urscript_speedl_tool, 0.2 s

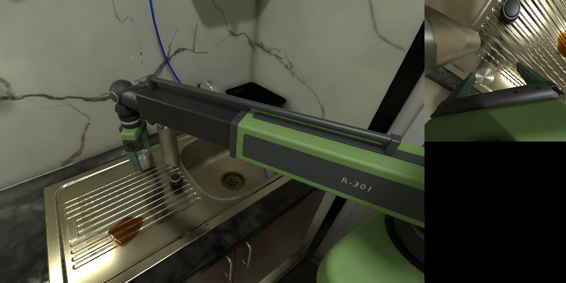R -272 548 592, 0 100 0, -5 0 -100, 110. Camera 1479, -2 63 77, 100 3 0

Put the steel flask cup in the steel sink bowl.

speedl(in_tool([-0.022, -0.043, 0.000, 0.00, 0.04, 0.53]), a=5)
rq_move(0)
